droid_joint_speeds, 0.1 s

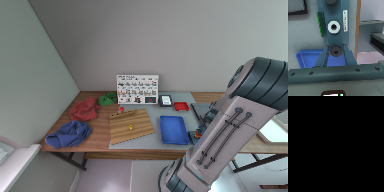R joints 42 19 0 129 0 32 -131, 345 -248 936, 0 0 -100, -100 1 0, 36. Torso joints 536. Base. Head 0 42. Camera 7 150 1554, 74 0 -67, 0 -100 0

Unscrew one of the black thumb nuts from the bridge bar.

[-0.40, 0.01, -0.44, 0.00, 0.25, 0.00, 1.74, 0.67, 0.000, 0.000, 0.000, 0.00, 0.00, 0.00]
